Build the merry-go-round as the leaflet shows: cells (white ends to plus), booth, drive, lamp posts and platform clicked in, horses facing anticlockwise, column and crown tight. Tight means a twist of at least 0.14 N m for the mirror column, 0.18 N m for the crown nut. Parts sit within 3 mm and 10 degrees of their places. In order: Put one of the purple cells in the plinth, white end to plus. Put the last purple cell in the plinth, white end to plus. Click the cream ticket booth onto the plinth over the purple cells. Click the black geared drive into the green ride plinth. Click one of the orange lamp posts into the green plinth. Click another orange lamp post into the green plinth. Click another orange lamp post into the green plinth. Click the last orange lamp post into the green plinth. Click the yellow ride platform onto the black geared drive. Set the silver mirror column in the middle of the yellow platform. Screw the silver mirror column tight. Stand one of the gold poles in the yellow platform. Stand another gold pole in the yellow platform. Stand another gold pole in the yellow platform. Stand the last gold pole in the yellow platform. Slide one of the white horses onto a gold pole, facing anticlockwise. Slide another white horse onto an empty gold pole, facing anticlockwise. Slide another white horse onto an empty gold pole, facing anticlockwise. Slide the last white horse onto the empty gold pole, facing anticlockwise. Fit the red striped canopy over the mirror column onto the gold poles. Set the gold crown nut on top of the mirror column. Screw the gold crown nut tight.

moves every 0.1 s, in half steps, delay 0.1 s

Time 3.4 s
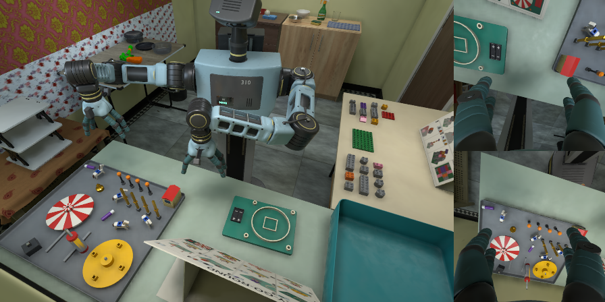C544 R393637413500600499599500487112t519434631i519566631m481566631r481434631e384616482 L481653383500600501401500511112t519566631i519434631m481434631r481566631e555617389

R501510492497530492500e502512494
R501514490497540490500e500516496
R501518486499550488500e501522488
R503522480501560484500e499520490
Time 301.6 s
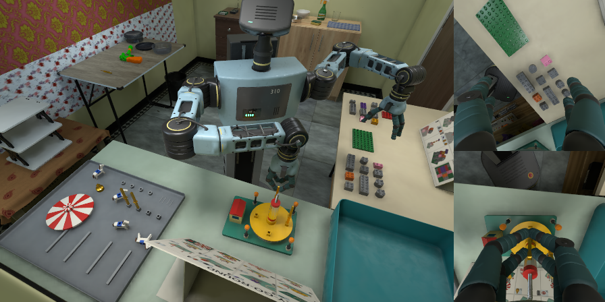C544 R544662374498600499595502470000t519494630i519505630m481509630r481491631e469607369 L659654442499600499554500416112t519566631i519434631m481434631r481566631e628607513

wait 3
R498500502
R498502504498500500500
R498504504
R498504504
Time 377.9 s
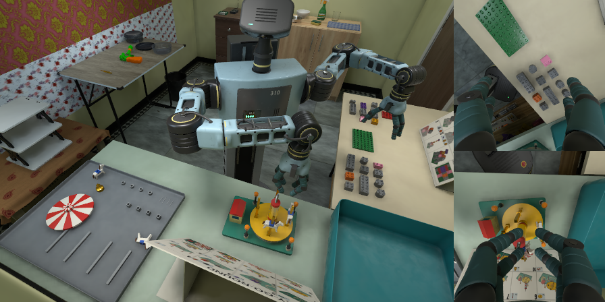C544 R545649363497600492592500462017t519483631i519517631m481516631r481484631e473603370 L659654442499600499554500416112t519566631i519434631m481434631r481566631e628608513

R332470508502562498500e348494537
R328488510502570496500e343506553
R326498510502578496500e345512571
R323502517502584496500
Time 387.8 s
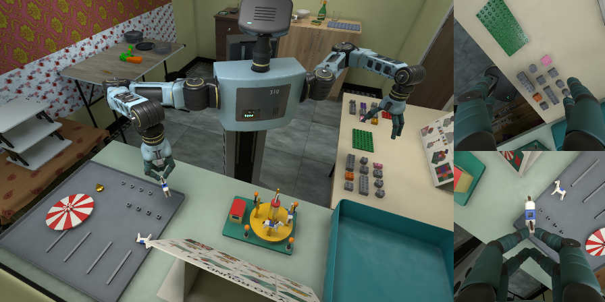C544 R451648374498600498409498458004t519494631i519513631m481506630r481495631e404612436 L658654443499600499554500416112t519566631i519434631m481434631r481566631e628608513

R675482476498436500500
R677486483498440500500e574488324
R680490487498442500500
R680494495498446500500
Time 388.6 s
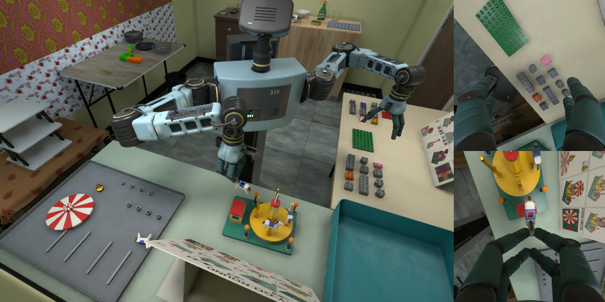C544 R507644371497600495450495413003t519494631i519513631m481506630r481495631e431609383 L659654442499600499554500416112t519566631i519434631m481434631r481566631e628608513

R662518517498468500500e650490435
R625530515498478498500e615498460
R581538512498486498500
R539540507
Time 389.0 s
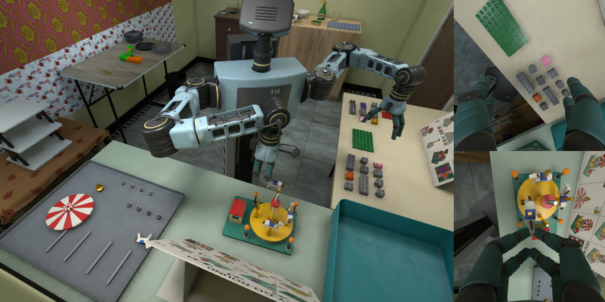C544 R531648373497600495465494406003t519494631i519513631m481506630r481495631e456607371 L659654442499600499554500416112t519566631i519434631m481434631r481566631e628607513

R512536505
R502528504
hold
R498506502
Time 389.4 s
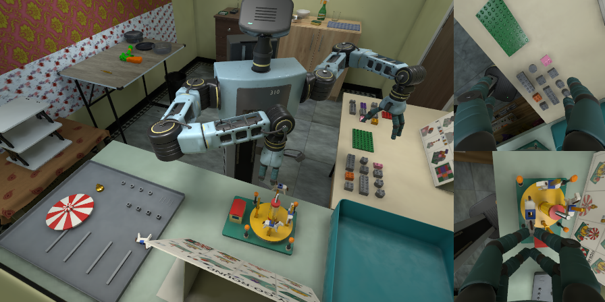C544 R534653374497600494467494406003t519494631i519513631m481506630r481495631e460610370 L659654442499600499554500416112t519566631i519434631m481434631r481566631e628608513

hold
R496500502500500498500
hold
hold
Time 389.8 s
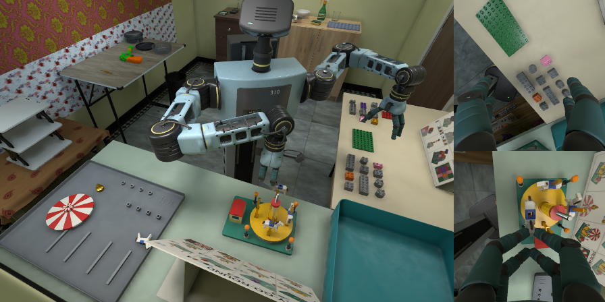C544 R534654374498600494467494406003t519494631i519513631m481506630r481495631e460610370 L659654442499600499554500416112t519566631i519434631m481434631r481566631e628608513

hold
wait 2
R496498504
R494498504
R494498504
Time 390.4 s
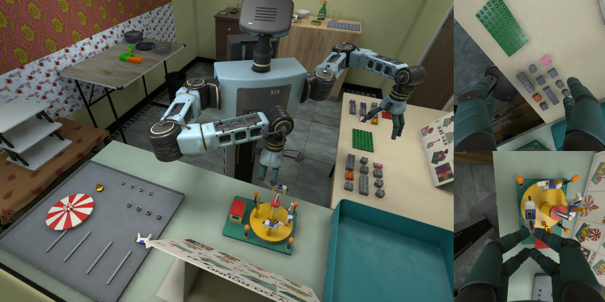C544 R534654374498600494467494406003t519494631i519513631m481506630r481495631e459610370 L659654442499600499554500416112t519566631i519434631m481434631r481566631e628608513

hold
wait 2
R496502502
R494504500498500500500
R494506500
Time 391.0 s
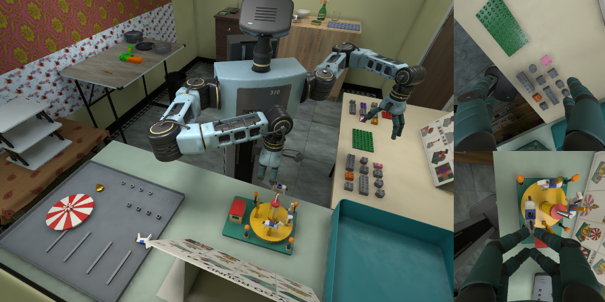C544 R534654375498600494467494406003t519494631i519513631m481506630r481495631e459610370 L659654442499600499554500416112t519566631i519434631m481434631r481566631e628608513

hold
hold
hold
hold
hold
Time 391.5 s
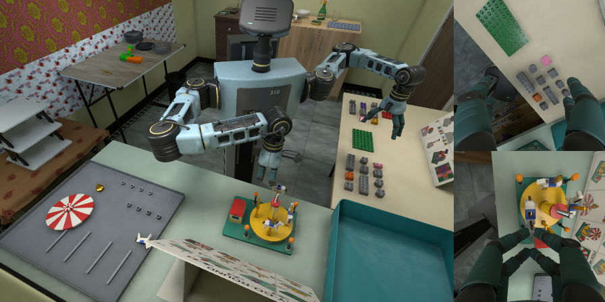C544 R533654374498600493467493406003t519494631i519513631m481506630r481495631e458611370 L659654442499600499554500416112t519566631i519434631m481434631r481566631e628608513

hold
R498500502
R498502504498498496500
R496504504
R496506502
R494506500
R496508500
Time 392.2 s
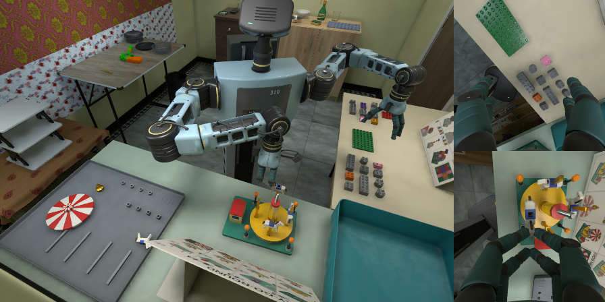C544 R533655375500600492468493406003t519494631i519513631m481506630r481495631e458611370 L659654442499600499554500416112t519566631i519434631m481434631r481566631e628608513

R496508502
R498510502
R496512502
R496512502
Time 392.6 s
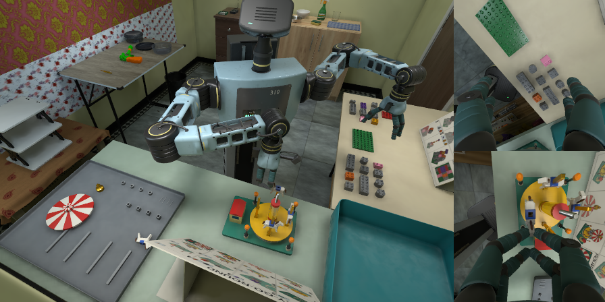C544 R533657375500600492468493406003t519494631i519513631m481506630r481495631e457612370 L659654442499600499554500416112t519566631i519434631m481434631r481566631e628608513

R496514502
R498514502
R498514502
R500514502
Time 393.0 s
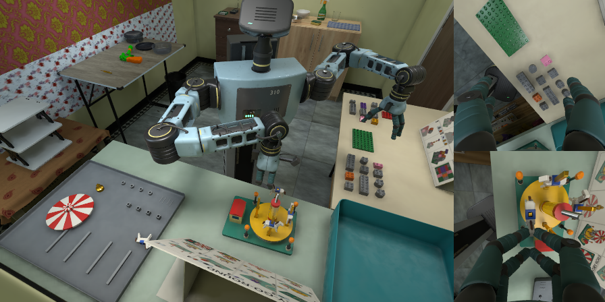C544 R533659375500600492468493406003t519494631i519513631m481506630r481495631e457613370 L659654442499600499554500416112t519566631i519434631m481434631r481566631e628608513

R500514502
R500514502
R498514502
R498514502
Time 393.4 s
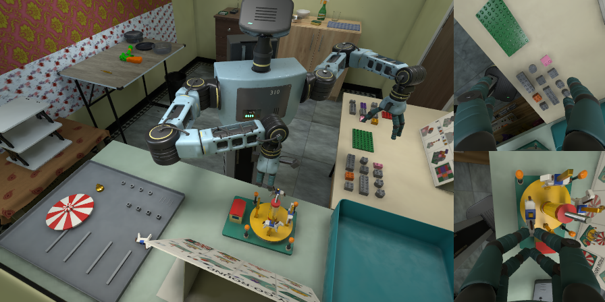C544 R533662375500600492468493406003t519494631i519513631m481506630r481495631e457614370 L659654442499600499554500416112t519566631i519434631m481434631r481566631e628608513

R498514502
R498514500
R498514502
R498512502
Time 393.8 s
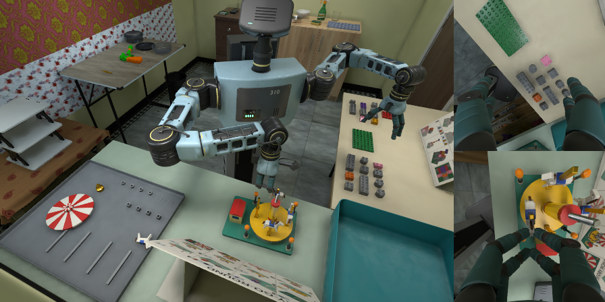C544 R533664375500600492468493406003t519494631i519513631m481506630r481495631e457615370 L659654442499600499554500416112t519566631i519434631m481434631r481566631e628608513

R498512504
R498512502
R498514502
R498516500
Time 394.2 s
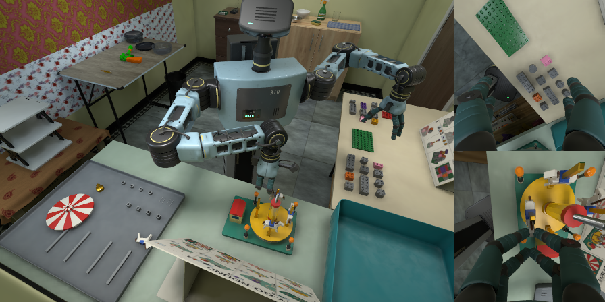C544 R533666375500600492468493406003t519494631i519513631m481506630r481495631e457616370 L659654442499600499554500416112t519566631i519434631m481434631r481566631e628608513

R498514500
hold
hold
R496500502
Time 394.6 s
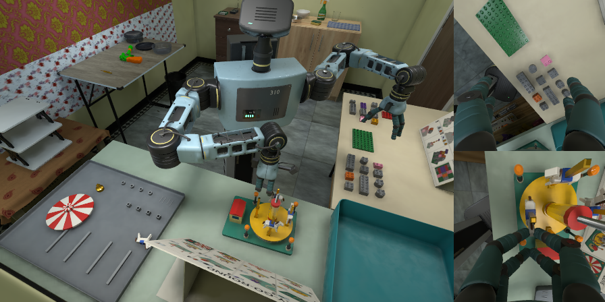C544 R533668375500600492468493406003t519494631i519513631m481506630r481495631e457618370 L659654442499600499554500416112t519566631i519434631m481434631r481566631e628608513

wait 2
Rt500507497i500486494m500490495r500511494
Rt500502499i500495498m500496498r500504498
Rt500499500i500501500m500501500r500499500
Rt500497500i500503500m500503500r500497500
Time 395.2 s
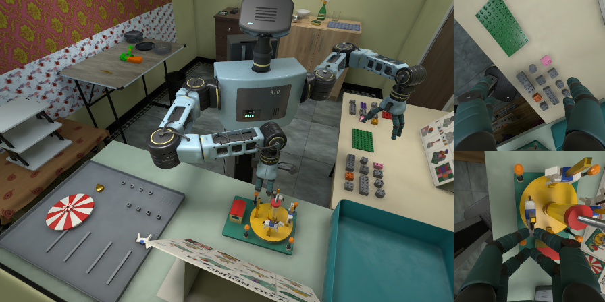C544 R533668375500600492468493406004t519493631i519513631m481507630r481495630e457618371 L659654442499600499554500416112t519566631i519434631m481434631r481566631e628608513

Rt500495500i500505500m500505500r500495500
Rt500484499i500515499m500513500r500485500
Rt500486500i500511500
Rt500491500i500505500m500510500r500488500
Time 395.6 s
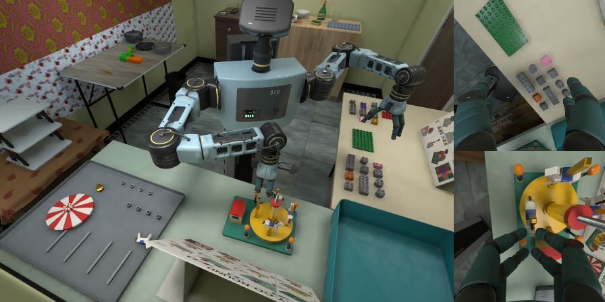C544 R533668375500600492468493406017t519487631i519519631m481512631r481489631e457618370 L659654442499600499554500416112t519566631i519434631m481434631r481566631e628608513

Ri500498500
hold
hold
hold
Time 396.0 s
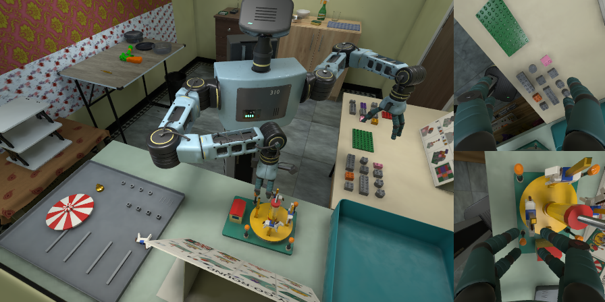C544 R533668375500600492468493406030t519478631i519523631m481522631r481478631e457618370 L659654442499600499554500416112t519566631i519434631m481434631r481566631e628608513

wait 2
R498476502
R494456502
R480440497
R455440491500498502500e463470511
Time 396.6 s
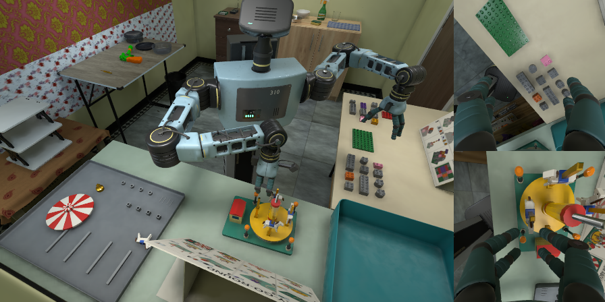C544 R533664375500600492468493406029t519478631i519523631m481522631r481478631e457617370 L659654442499600499554500416112t519566631i519434631m481434631r481566631e628608513

R423456483502496504500e431478523
R392472476502496506500e410486536
R371490469503494508500e395496550
R363498464505494510500e394500560
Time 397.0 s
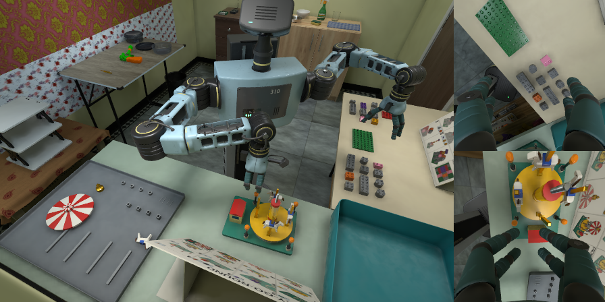C544 R518657371498600493470493405029t519478631i519523631m481522631r481478631e443613375 L659654442499600499554500416112t519566631i519434631m481434631r481566631e628607513

R357504462505492512500e399504567
R357504462505492514500e403502573
R357506464505490514500
R359508464505490514500
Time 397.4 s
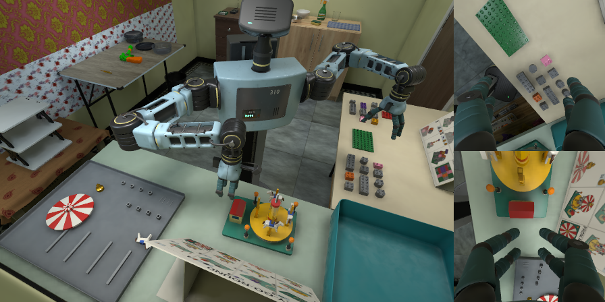C544 R499658365493600495474493404029t519478631i519523631m481522631r481478631e430613383 L659654442499600499554500416112t519566631i519434631m481434631r481566631e628608513

R361514464507490516500
R361518462507490516500
R361524462507490516500
R361528464505490514500
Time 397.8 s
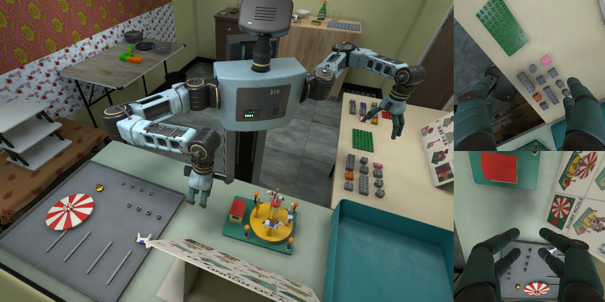C544 R474660357486599498481496402029t519478631i519523631m481522631r481477631e416614398 L659654442499600499554500416112t519566631i519434631m481434631r481566631e628608513

R361532464505490514500
R363534462505490514500
R367538461505490514500
R369542461505492512500
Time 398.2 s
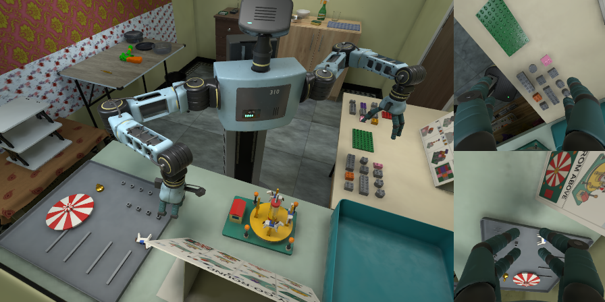C544 R455665351480598500486498401029t519478631i519523631m481522631r481477631e412615405 L659654443499600499554500416112t519566631i519434631m481434631r481566631e628608513

R375550465505494510500
R379560467505494510500
R394576471
R410586474500496506500
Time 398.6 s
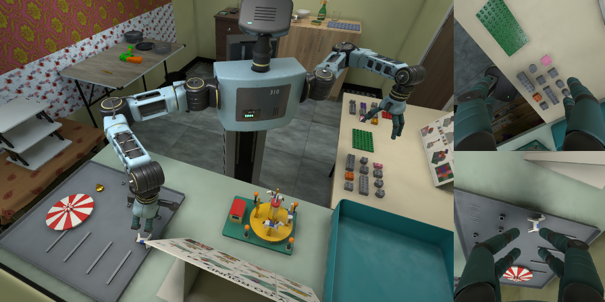C544 R435673345476597503490500401029t519478631i519523631m481522631r481477631e410616409 L659654442499600499554500416112t519566631i519434631m481434631r481566631e628608513

R439584484
R463568491498498504500
R484544495
R494524498
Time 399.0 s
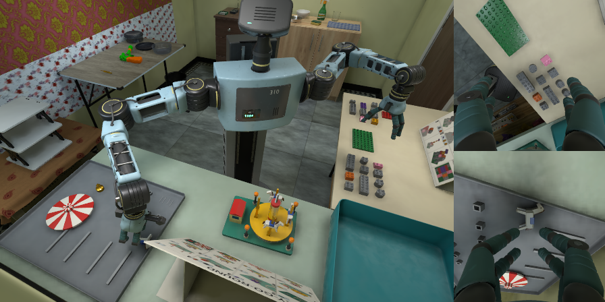C544 R426686342474596503491501400029t519478631i519523631m481522631r481477631e410618409 L658654442499600499554500416112t519566631i519434631m481434631r481566631e628608513

hold
R498504502
hold
hold
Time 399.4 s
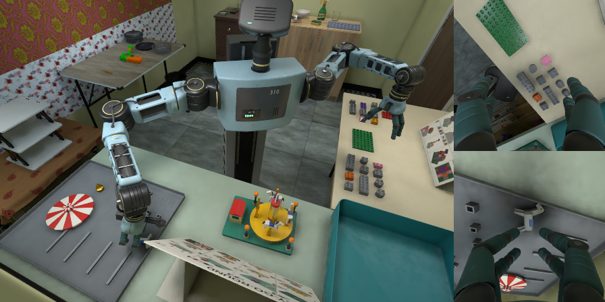C544 R425688342473596502491500400029t519478631i519523631m481522631r481477631e410619409 L659654442499600499554500416112t519566631i519434631m481434631r481566631e628608513

hold
hold
hold
R502500500
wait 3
R500498502
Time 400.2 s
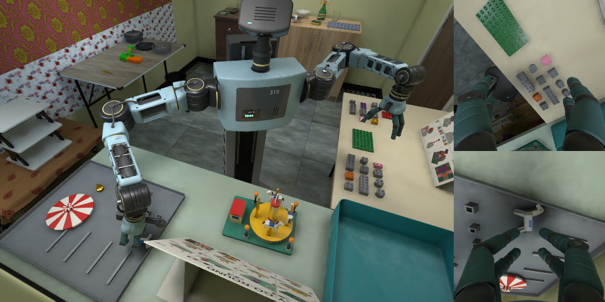C544 R425688342473596502491500400029t519478631i519523631m481522631r481477631e410619409 L659654442499600499554500416112t519566631i519434631m481434631r481566631e628608513

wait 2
R500512502496500498500
R498524504494498496500
R498536504494498494500
R498538504
R498532502
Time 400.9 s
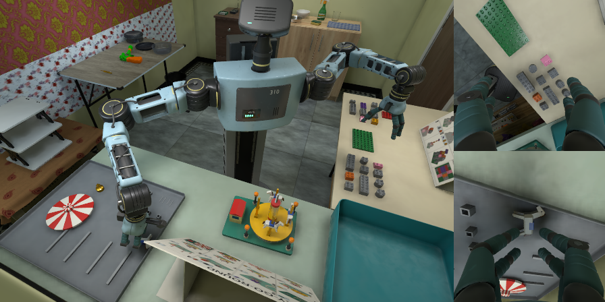C544 R425692342475597499492497400029t519478631i519523631m481522631r481477631e410619410 L659654442499600499554500416112t519566631i519434631m481434631r481566631e628608513

R500524502
R500514502
hold
hold
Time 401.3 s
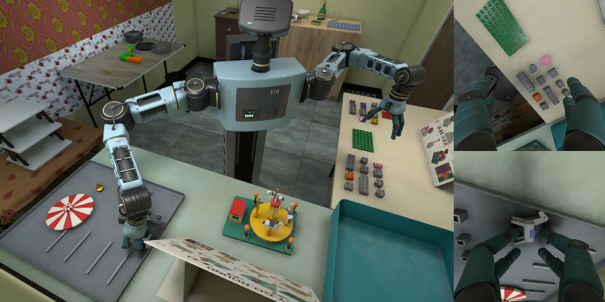C544 R425696342475597499492497400029t519478631i519523631m481522631r481477631e410620410 L658654442499600499554500416112t519566631i519434631m481434631r481566631e628608513

hold
Rt500504500i500495500m500496500r500504500
hold
Rt500505500i500495500r500504500
Rt500505500i500495500m500496500r500504500
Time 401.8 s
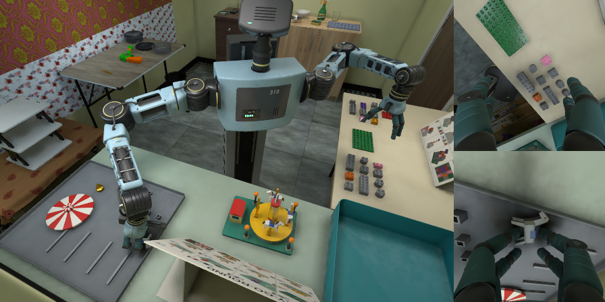C544 R425696342475597499492497400022t519481631i519519631m481519631r481480631e410620410 L659654442499600499554500416112t519566631i519434631m481434631r481566631e628608513

Ri500495500m500496500r500504500
Rt500504500i500495500r500504500
Ri500498500m500496500r500504500
Rt500499500i500501500m500496500r500504500
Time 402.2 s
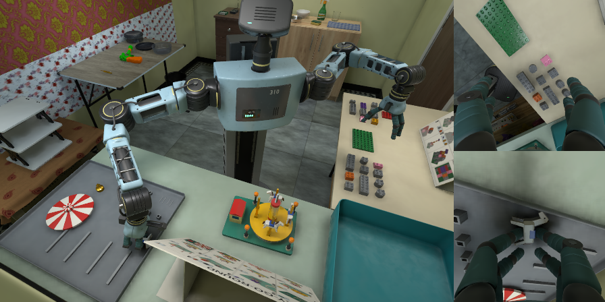C544 R425696342475597499492497400015t519485631i519515631m481515631r481485631e410620410 L659654443499600499554500416112t519566631i519434631m481434631r481566631e628608513

Rt500499500r500504501
Rm500496500r500504500
Rm500496500r500505500
Ri500499500r500505500
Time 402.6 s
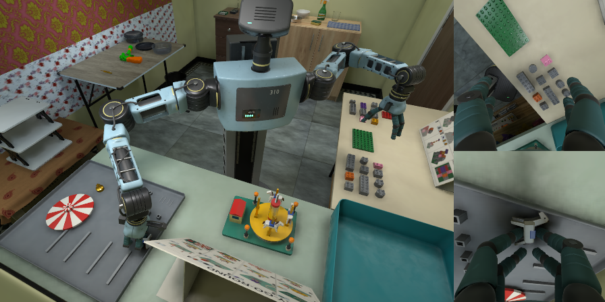C544 R425696342475597499492497400016t519484631i519517631m481512631r481488631e410620410 L659654442499600499554500416112t519566631i519434631m481434631r481566631e628608513

Rm500496501r500505500
Rm500496501r500505500
Rm500496500
Rt500503499i500495498m500497498r500504498
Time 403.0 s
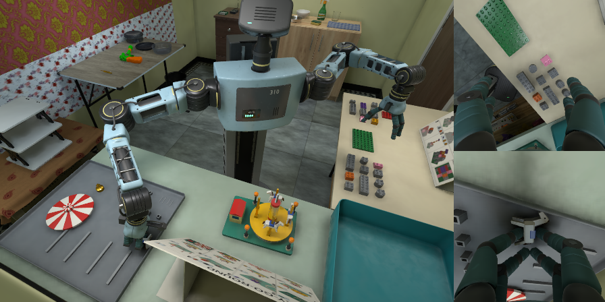C544 R425696342475597499492497400016t519484631i519517632m481508631r481493631e410620410 L659654442499600499554500416112t519566631i519434631m481434631r481566631e628608513

Rt500506498i500489496m500492495r500509495
Rt500510497i500484494m500487493r500514493
Rt500508497i500487495m500488494r500512494
Rt500505499i500493498m500493497r500507497
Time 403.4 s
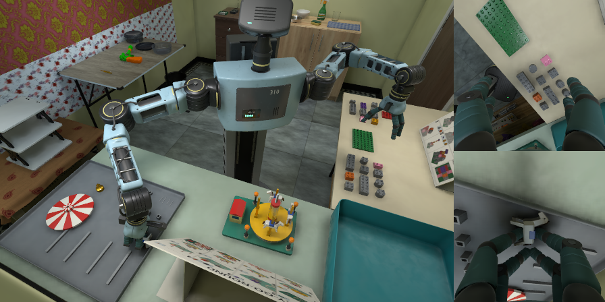C544 R425696342475597499492497400012t519486631i519514631m481507630r481495631e410620410 L659654442499600499554500416112t519566631i519434631m481434631r481566631e628608513

Rt500503499i500495499m500495498r500505498
Ri500495498
Ri500494498
R500498500
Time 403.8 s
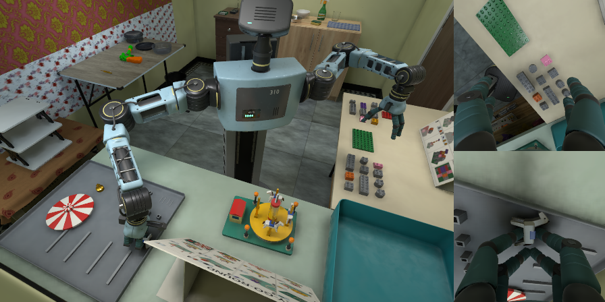C544 R425696342475597499492497400013t519486631i519515631m481507631r481495631e410620410 L659654442499600499554500416112t519566631i519434631m481434631r481566631e628608513

R500492500
R500484500
R500476502
R502472502
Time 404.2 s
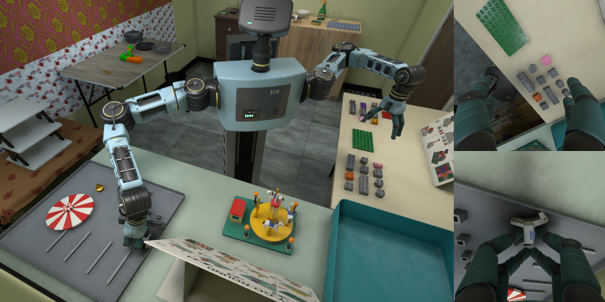C544 R425695342475597499492497400013t519486631i519515631m481507631r481495631e410620410 L658654442499600499554500416112t519566631i519434631m481434631r481566631e628608513

R502474502
R500482502
hold
hold
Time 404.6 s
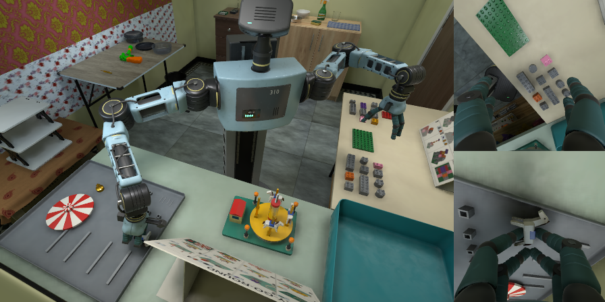C544 R425691342475597499492497400013t519486631i519515631m481507631r481495631e409619411 L659654442499600499554500416112t519566631i519434631m481434631r481566631e628608513

hold
R498492504498514498500
R494486506496528496500
R493484511491552493500
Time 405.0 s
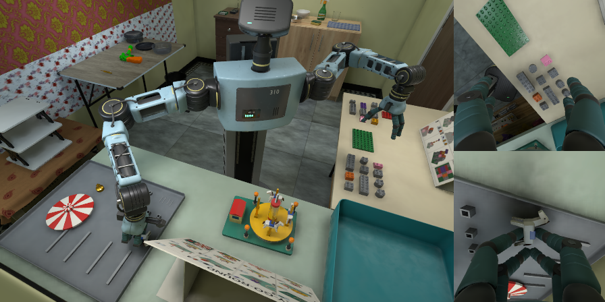C544 R425690342476597499489496401013t519486631i519515631m481507631r481495631e409619411 L658654442499600499554500416112t519566631i519434631m481434631r481566631e628608513

R491486515491570489500
R491490517491582487500i500493497m500494497r500506497
R491492517491588487500t500505498i500491497m500492497r500508496
R493494515493592488500t500506498i500490497m500491496r500509496
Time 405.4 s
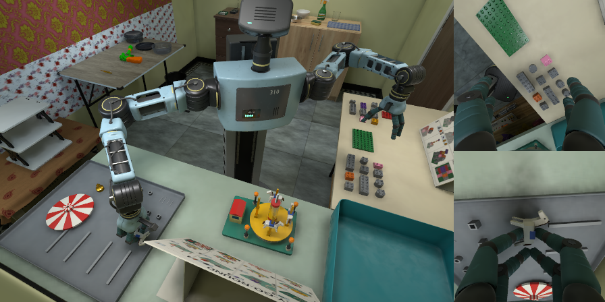C544 R424688344482598503453494412013t519486631i519514631m481507631r481495631e408618413 L658654442499600499554500416112t519566631i519434631m481434631r481566631e628608513

R493494513495592488500t500507497i500489496m500489495r500510495
R495494512497592488500t500508497i500488495m500488494r500512494
R493494515499592490500i500486494m500487493r500513493
R495496514501592490500t500508497
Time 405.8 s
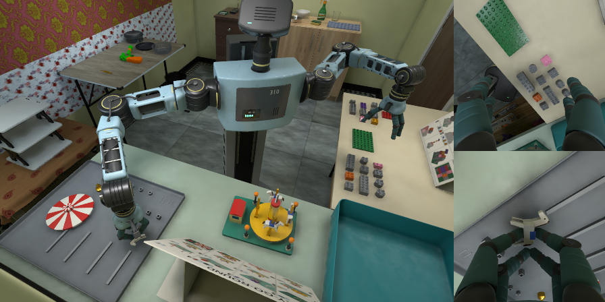C544 R423687346491599507415496447011t519486630i519514631m481507630r481495631e408617415 L658654442499600499554500416112t519566631i519434631m481434631r481566631e628608513

R495498512503592492500
R495500512506592494500
R495500512508592493500
R493500513510592495500
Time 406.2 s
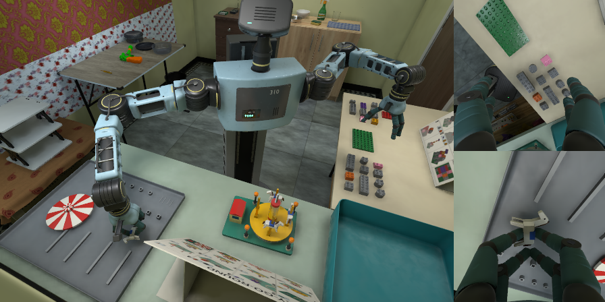C544 R423687348501599511400501496011t519486630i519514631m481507630r481496630e407617416 L658654442499600499554500416112t519566631i519434631m481434631r481566631e628608513

R493500515512592495500
R493502517514592497500
R493504517514588497500
R493510515512574499500
